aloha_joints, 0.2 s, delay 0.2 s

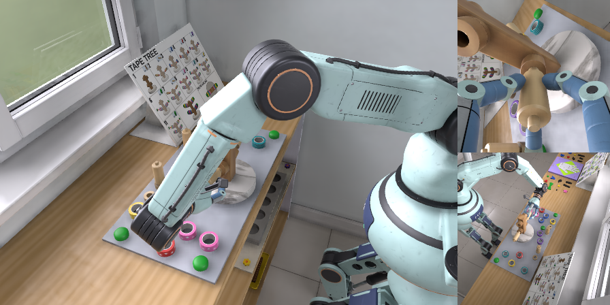R joints -36 60 79 -54 95 -31, 438 114 115, 1 -95 -32, -11 32 -94, 22, tips 0 -19 145, 16 10 146, -17 10 145. Torso joints 255. Base. Camera 147 674 708, 31 -71 -63, -92 -40 -1
[-0.628, 1.040, 1.382, -0.934, 1.665, -0.539, 0.15, 0.000, -0.019, 0.145, 0.016, 0.010, 0.146, -0.017, 0.010, 0.145, 0.255, 0.000, 0.000, 0.000]

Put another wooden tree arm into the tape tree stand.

[-0.601, 1.031, 1.423, -0.952, 1.632, -0.521, 0.15, 0.000, 0.011, 0.127, -0.019, -0.013, 0.116, 0.019, -0.011, 0.115, 0.255, 0.000, 0.000, 0.000]
